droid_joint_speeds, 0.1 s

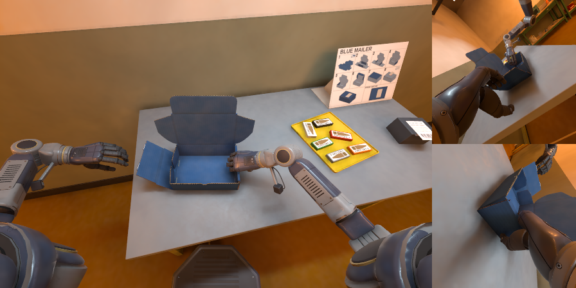R joints 63 38 -91 94 69 -57 -80, 461 -95 24, 40 7 -91, -7 100 5, 3, tips 16 51 120, 21 69 125, 4 69 124, -12 69 121, -27 79 110. L joints 79 60 -82 56 128 -97 -109, 419 359 111, 15 -52 -84, -7 85 -53, 56, tips 15 -12 124, 21 -83 126, 4 -82 125, -12 -83 122, -27 -85 109. Torso joints 601. Base. Head 0 53. Camera 107 1 655, 61 0 -80, 0 -100 0

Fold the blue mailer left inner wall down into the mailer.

[0.00, 0.00, 0.00, 0.01, 0.00, 0.00, 0.00, 1.00, 0.000, 0.000, 0.000, 0.000, 0.000, 0.000, 0.000, 0.000, 0.000, 0.000, 0.000, 0.000, 0.000, 0.000, 0.000, -0.33, -0.26, 0.02, -0.72, 0.04, -0.18, -0.53, 0.42, 0.000, 0.000, 0.000, 0.000, 0.000, 0.000, 0.000, 0.000, 0.000, 0.000, 0.000, 0.000, 0.000, 0.000, 0.000, -0.002, 0.000, 0.000, 0.00, 0.00, 0.00]
